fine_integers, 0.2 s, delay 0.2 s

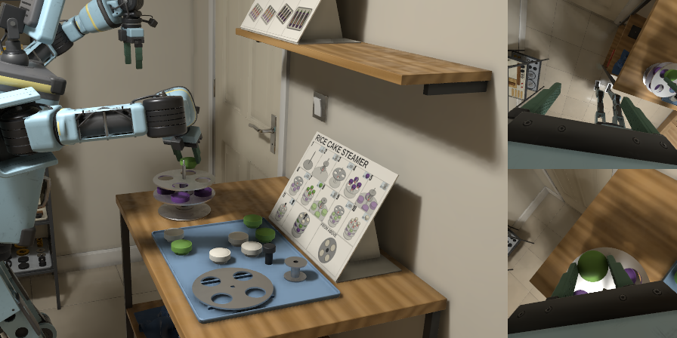R 529 -59 158, 36 33 -87, 68 -74 1, 54. L 481 310 404, 0 0 -100, 0 -100 0, 110. Base. Camera -163 -1718 725, 46 83 -32, 88 -48 2
52913,-5867,15801,-26799,-10485,-7047,5350,48082,30989,40374,31400,7,30,11000,0,0,0

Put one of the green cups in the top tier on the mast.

52687,-5652,15253,-26777,-10501,-7034,4968,48095,30952,40337,31400,6,20,11000,0,-9,0
